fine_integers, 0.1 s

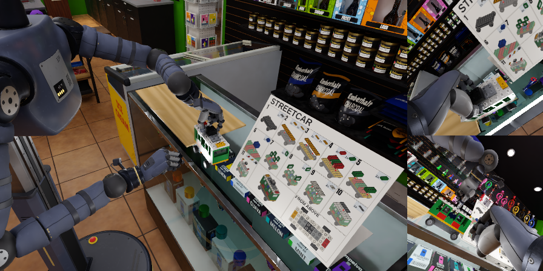R 455 -49 74, 78 37 -50, 45 21 87, 0, tips 21 44 80, 17 46 124, 6 43 74, -10 40 66, -22 39 60. L 559 69 121, 0 0 -100, -92 -40 -1, 25, tips 15 -19 124, 15 -74 125, 7 -44 74, -10 -40 66, -21 -39 60. Base. Camera 511 -748 674, 2 82 -58, 100 -3 0
45492,-4869,7370,12473,19714,11421,0,2093,4374,8032,1744,4632,12402,573,4320,7446,-1015,4005,6592,-2236,3905,5983,55889,6852,12057,-26211,17220,-30,2505,1510,-1909,12428,1462,-7442,12495,650,-4385,7395,-967,-4048,6554,-2108,-3899,5961,0,0,0

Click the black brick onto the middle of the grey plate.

45505,-4857,7356,12473,19714,11420,0,2113,4466,7988,1694,4749,12478,572,4321,7439,-1023,4014,6562,-2231,3907,5976,55904,6848,12343,-26211,17220,-31,2506,1500,-1843,12429,1458,-7408,12493,648,-4395,7416,-969,-4047,6567,-2096,-3866,5961,8,3,-3
